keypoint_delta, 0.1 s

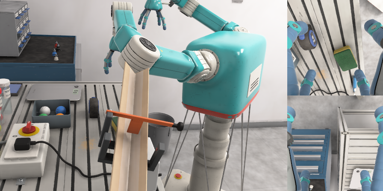R 63 271 1447, 0 100 0, -55 0 -83, 126, tips 0 -73 123, 72 0 123, 0 72 123, -72 0 123. L -65 374 1061, 0 100 -1, 73 0 68, 101, tips 0 58 124, 56 0 124, 0 -56 124, -56 0 124. Camera 558, 3 41 91, 100 -8 0

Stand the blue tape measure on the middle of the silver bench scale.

R499500501 L479514488498500481503501523t500501499i504500499m500496499r496500499
